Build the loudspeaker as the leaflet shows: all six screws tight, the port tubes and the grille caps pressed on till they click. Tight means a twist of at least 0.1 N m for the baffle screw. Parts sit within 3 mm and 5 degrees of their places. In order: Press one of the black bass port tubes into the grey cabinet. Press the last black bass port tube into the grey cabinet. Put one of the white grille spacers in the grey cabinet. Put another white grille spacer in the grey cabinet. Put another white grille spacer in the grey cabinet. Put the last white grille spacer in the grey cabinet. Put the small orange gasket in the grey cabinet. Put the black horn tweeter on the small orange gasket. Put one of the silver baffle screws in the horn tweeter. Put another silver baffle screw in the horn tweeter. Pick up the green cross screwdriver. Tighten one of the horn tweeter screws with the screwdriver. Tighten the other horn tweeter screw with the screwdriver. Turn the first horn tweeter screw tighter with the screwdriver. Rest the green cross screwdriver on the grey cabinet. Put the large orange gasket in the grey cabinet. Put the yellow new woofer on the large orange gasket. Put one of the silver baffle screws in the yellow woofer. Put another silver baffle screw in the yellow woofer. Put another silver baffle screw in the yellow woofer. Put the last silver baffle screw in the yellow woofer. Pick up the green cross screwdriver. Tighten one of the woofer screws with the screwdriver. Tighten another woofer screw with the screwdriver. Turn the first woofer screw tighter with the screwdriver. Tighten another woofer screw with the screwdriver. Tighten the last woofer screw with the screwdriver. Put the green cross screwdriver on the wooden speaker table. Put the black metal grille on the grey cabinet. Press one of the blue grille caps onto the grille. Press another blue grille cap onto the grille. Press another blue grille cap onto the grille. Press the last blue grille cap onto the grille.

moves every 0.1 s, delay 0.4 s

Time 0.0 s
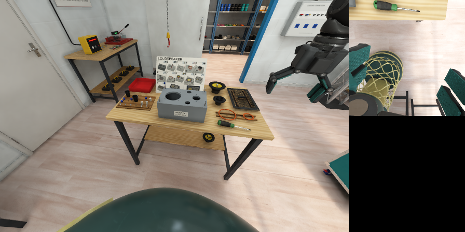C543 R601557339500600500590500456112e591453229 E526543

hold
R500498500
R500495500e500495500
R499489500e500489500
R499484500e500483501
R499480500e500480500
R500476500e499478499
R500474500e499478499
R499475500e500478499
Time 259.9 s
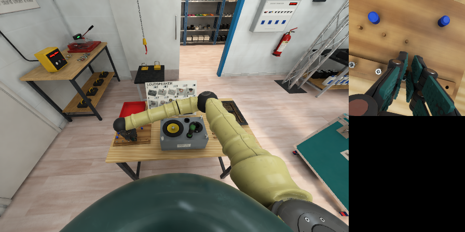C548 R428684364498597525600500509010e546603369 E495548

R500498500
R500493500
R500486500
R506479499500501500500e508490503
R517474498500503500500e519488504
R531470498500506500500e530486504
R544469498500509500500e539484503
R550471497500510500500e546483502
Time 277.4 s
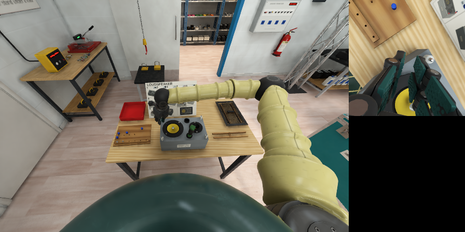C548 R476647374481597517566500575018e606578363 E495548

R466516490499466501500e467509508
R466515490500465500500e466512507
R465515490500465500500e461512507
R466515490500466501500e461512505
R466516490500466501500e460513504
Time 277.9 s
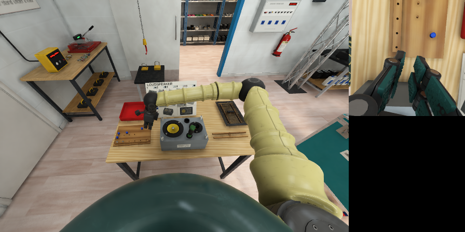C548 R457655369475597502507500600018e591584368 E495548

R466514490500466501500e456511503
R466515489500466500500e455513501
R465514490500466500500e453512499
R466515490500466500500e451511497
R466516490500466500500e450511495
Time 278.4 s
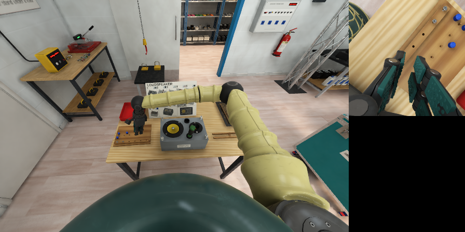C548 R441663364478597487452501588018e570590371 E495548

R467515491501466501500e450507494
R470514491501469501500e454506493
R474511493500474500500e461507491
R481508494500480500500
R487505496501487501500
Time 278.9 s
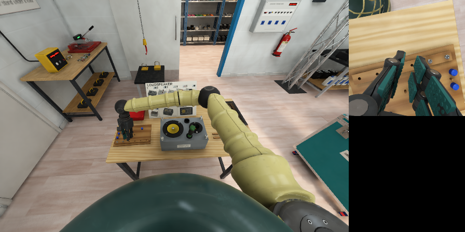C548 R420672359491596475407501536018e544597370 E495548

R494503498501493501500
hold
R500499500500500500500
hold
R500501500
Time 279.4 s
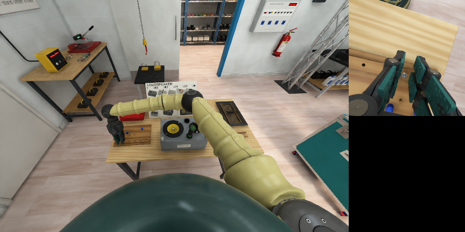C548 R408678355502596474400500492018e525599367 E495548

R500507501
R501513502
R501515502e500511498
R501513501
R500509500
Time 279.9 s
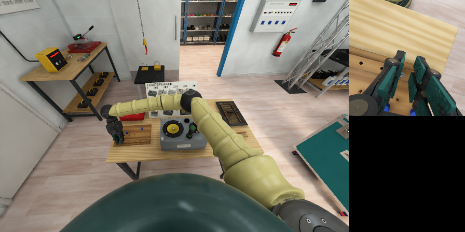C548 R408678355502597474400500491018e524599366 E495548

R500504501
R500502500
hold
hold
hold
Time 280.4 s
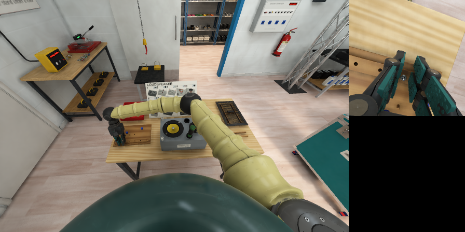C548 R408684356502596474400500491018e524602366 E495548

R500499500500500500482
hold
R499500499
hold
R500500500
hold
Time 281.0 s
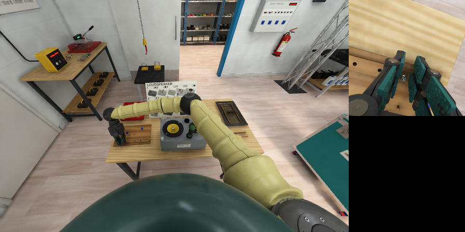C548 R408685356502597474400500491015e524603366 E495548

R500499500
R500498500
R500493500
R500487500
R506481501500499500500e507491504
R516477503500497500500e517490506
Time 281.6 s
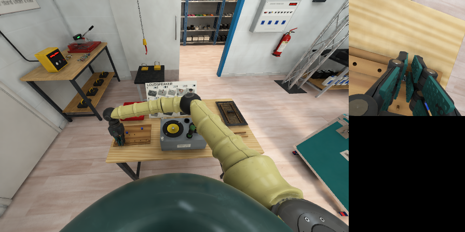C548 R408685356502597474400500491010e524602366 E495548

R530475507500496500500e529487509
R542476511500494500500e539482511
R549479511499493500500e545483510
R551479511499493499500e547486507
R551479512499492499500e547487505
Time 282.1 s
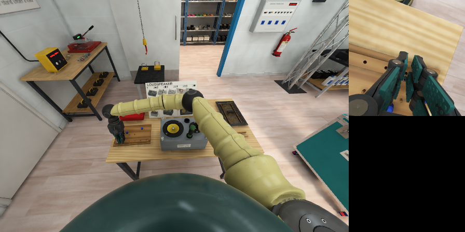C548 R411677356503597475401500489010e528598367 E495548

R551480512499492499500e544484504
R552479513499493499500e545483502
R552478513499493499500e547485499
R551479512499492499500e547486497
R551480511499492499500e544484496
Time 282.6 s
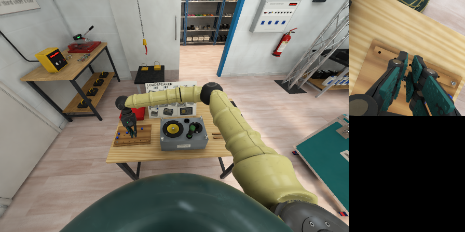C548 R436666362505597476403499477010e551590372 E495548

R551480512499492499500e544484494
R551479513500493499500e544484492
R549482512500493499500e542487489
R545488509499493499500e538492490
R533495508499495500500e528494492
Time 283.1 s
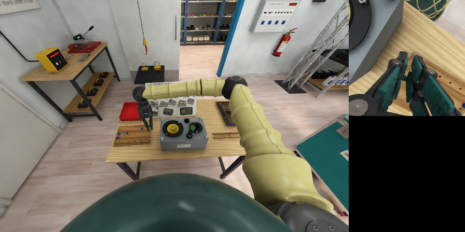C548 R463654369509597476407499464010e577581371 E495548

R520507504499497499500e515503495
R509508503e506503498
Re502502500
R500501500
hold
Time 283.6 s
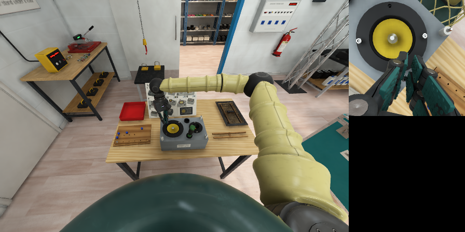C548 R487647375511597477412499453010e598575366 E495548

hold
hold
R499506501
R499510502
R499510502
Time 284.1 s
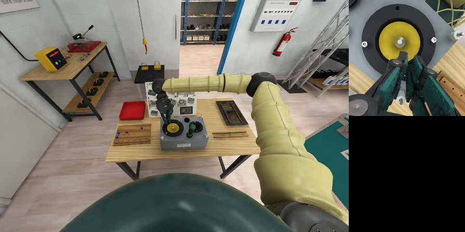C548 R489647375513597477412500452010e599575366 E495548

R499506501
R499504500
R500503499
hold
hold
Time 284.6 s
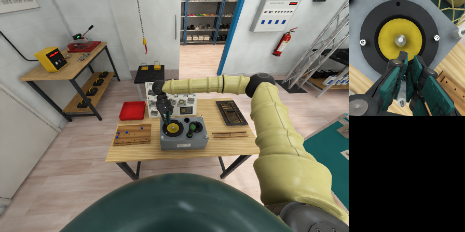C548 R489651376513596477412500452010e598576366 E495548

hold
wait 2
R500500500
hold
R501500500
hold
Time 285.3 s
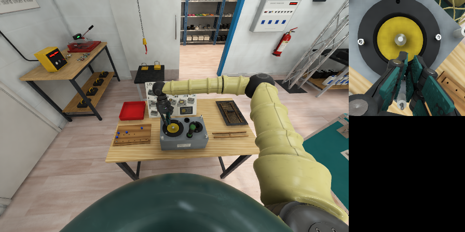C548 R489652376513596477412500452010e598577366 E495548

hold
R499501500
R499502500
R499502499
R500501499
R500501500
R500502500
R499502500e500504500
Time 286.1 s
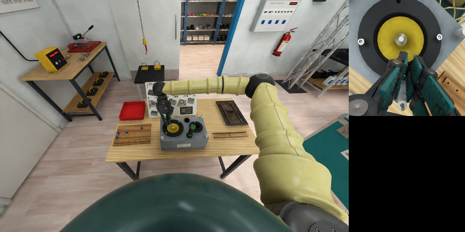C548 R489653376513596477412500452010e598577366 E495548

R500502500e499506500
Re499504500
hold
hold
hold
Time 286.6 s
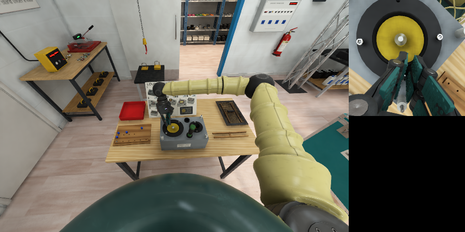C548 R489653376513596477412500452010e598577366 E495548

R500501500
R500500500
R500499500
R500498500
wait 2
R500499500501500500514
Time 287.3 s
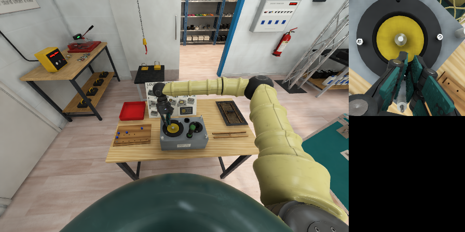C548 R489654376513596477412500452010e599579366 E495548

R500500500501500500508
hold
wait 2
R499497500
R499489499
R496483499
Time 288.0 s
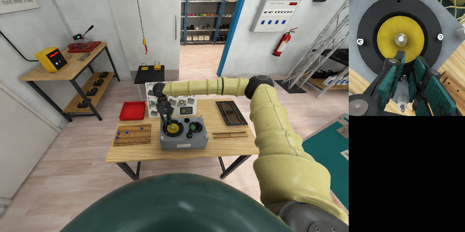C548 R489654376513597478412500452018e599578366 E495548

R483485496500502500500e487494505
R467493492500504500500e474501508
R454505489500506500500e462507511
R447514487501507500500e455511510
R445520486501507500500e453515509
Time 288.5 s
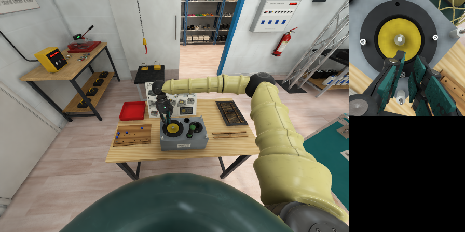C548 R488649376512597478412500452018e598576366 E495548

R445519486501507501500e453513507
R445522486501507501500e452516505
R444519487501507501500e449514503
R444519487501507501500e451515500
R445520486502507501500e451515498
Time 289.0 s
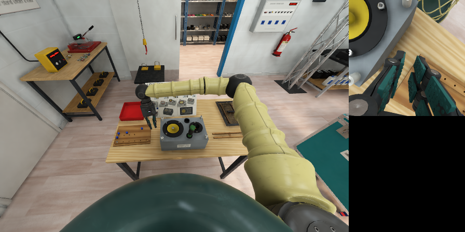C548 R462655369510597477407501463018e578580371 E495548

R446520486502507501500e450515496
R446520486502507501500e450515494
R445520487501507501500e450515491
R446520487501507501500e450514489
R451517488502507501500e455512488
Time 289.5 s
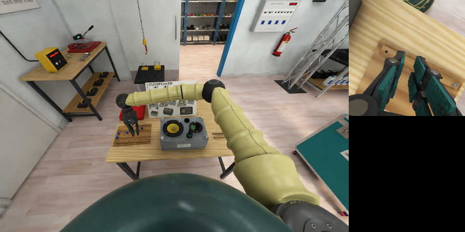C548 R436664363507597477404500473018e551587372 E495548

R459515489502506501500e461513488
R469511492501504501500
R479508495501503501500
R489504498
hold
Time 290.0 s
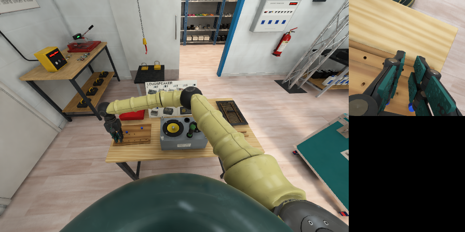C548 R405674355504597478401501487018e524594367 E495548

hold
hold
hold
hold
R501507502
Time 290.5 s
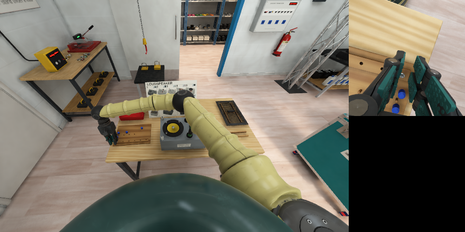C548 R397677353502598478400500491018e514597364 E495548

R501514504
R500516503e499512497
R499512502
R500508500
R500505500
hold
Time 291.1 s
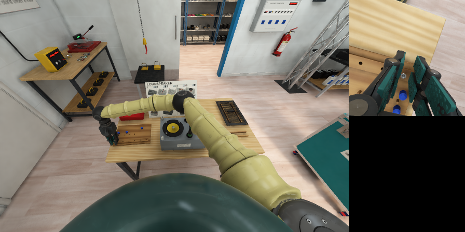C548 R398680354502598478400500491018e514598364 E495548

hold
hold
R500500499500500500482
R500500498
hold
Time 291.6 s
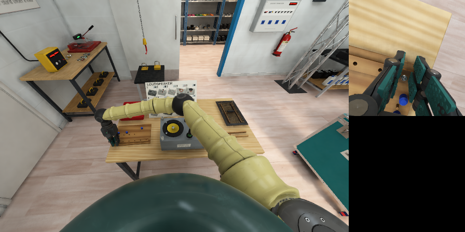C548 R397684355502598478400500491018e514601363 E495548

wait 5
R500499500
R500498500
R500493500
R500486500
R506480500500499500500e508490505
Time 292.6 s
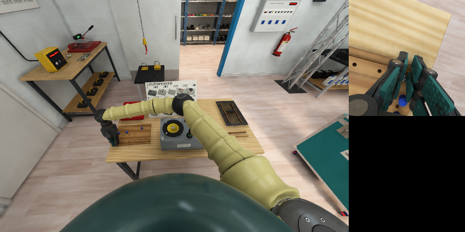C548 R397684354502598478400500491009e514601363 E495548

R517476500500498500500e520487509
R532475500500497500500e533484513
R545475500499496500500e542485514
R552477500499495499500e549486513
R554478500499494499500e550486511
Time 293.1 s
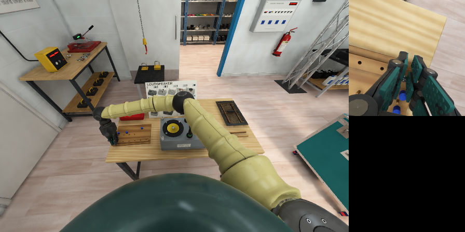C548 R398679354502598479401500490009e515598364 E495548

R555479500499494499500e550485509
R555478500499494499500e552482507
R555478500499494499500e551485504
R555477500499495499500e551486501
R554478500499495499500e551484499
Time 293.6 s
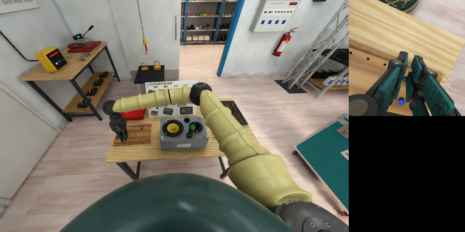C548 R421666354503598479402499482009e538590371 E495548

R554478500499494499500e550482497
R555478500499494499500e552486494
R555477500499494499500e552486492
R555481500499495499500
R556486499499494499500e553490486
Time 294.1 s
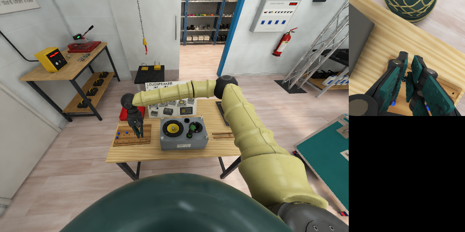C548 R450655354505598480404499473009e566581372 E495548

R556487500499494499500e553492484
R557489500499494499500e553494480
R558489500500494499500e554491477
R558492499500494499500e554494474
R549497500499495499500e544497477
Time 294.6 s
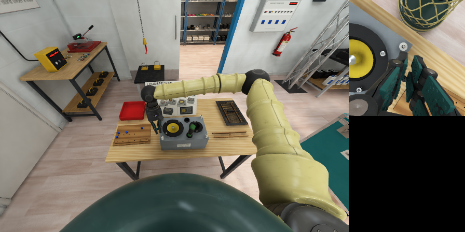C548 R480643354507598480407499463009e595572367 E495548

R534514499499496499500e528508484
R519524500e514513493
R507523501
R501515501
hold
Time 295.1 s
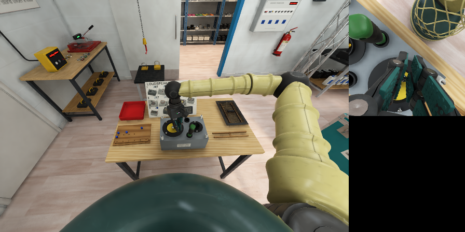C548 R508639354509598481412499453009e622570355 E495548

hold
hold
R499500500
hold
hold
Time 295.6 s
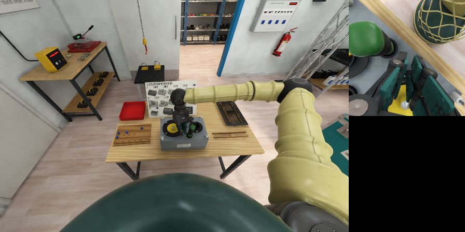C548 R514648354510598481413500451009e626575353 E495548

R499500500
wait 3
R498505500
R498509501
R498509501
R499506501
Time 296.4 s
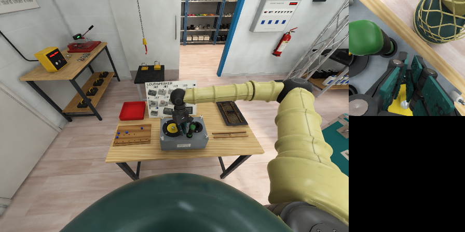C548 R513648354510598481413500452009e626575353 E495548

R501504500
R501503499
Re500505501
hold
hold
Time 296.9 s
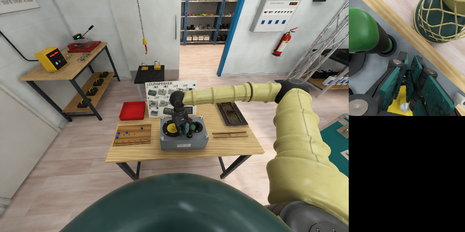C548 R513652355510598481413500452009e625576353 E495548

hold
R500504499
R500505499
hold
R500506500
R500507500
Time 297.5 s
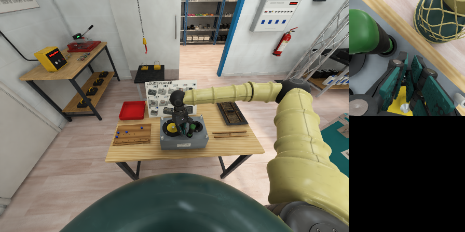C548 R513651355510598482413500452009e625576353 E495548

R500508500
hold
R500509500
hold
hold
hold
